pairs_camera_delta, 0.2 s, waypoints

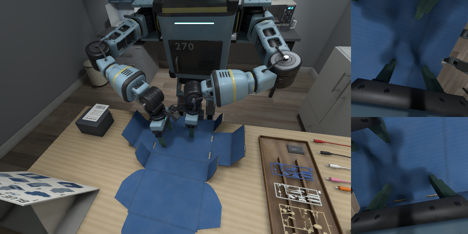R -38 83 758, 24 72 65, -23 69 -69, 93. L 80 53 776, 8 68 73, 22 -73 65, 64. Base. Camera 602, -7 -71 -70

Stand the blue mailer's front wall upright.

R: position x=+1 y=+5 z=+10 rotation rx=+0.5 ry=-0.1 rz=+0.5 grip=+1 | L: position x=+8 y=-43 z=+7 rotation rx=-8.3 ry=-0.5 rz=+2.0 | base forward=+0 left=+0 turn_left=+0.0
